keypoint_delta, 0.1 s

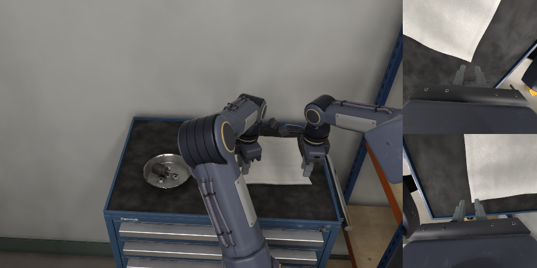R 319 818 827, 0 100 3, 4 -3 100, 22. L 129 816 833, -1 100 3, 33 3 -94, 22. Camera 891, 0 64 77, 100 -1 0

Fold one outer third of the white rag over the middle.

R500519504502499500498499500 L515512498494500498507500502
